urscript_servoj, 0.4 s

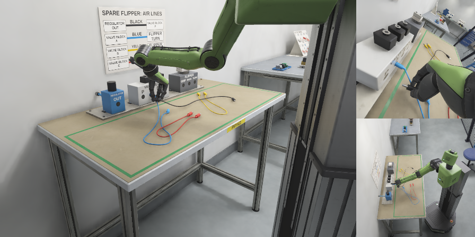R joints 16 30 75 -102 116, 442 -472 907, 15 6 -99, -57 -81 -13, 7, tips 14 36 124, 24 58 126, 6 58 125, -10 44 56. Torso joints 857. Base. Camera 156 597 1245, 16 -92 -37, -99 -16 -1
servoj([0.2817, 0.5188, 1.3036, -1.7793, 2.0280])
rq_move(237)
set_thumb([0.014, 0.036, 0.124])
set_index([0.024, 0.058, 0.126])
set_middle([0.006, 0.058, 0.125])
set_ring([-0.010, 0.044, 0.056])
set_torso([0.857])
set_base([0.000, 0.000, 0.0000])

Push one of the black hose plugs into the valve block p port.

servoj([0.4023, 0.5108, 1.1235, -1.7233, 2.0524])
rq_move(255)
set_thumb([0.017, 0.053, 0.118])
set_index([0.022, 0.047, 0.122])
set_middle([0.006, 0.051, 0.122])
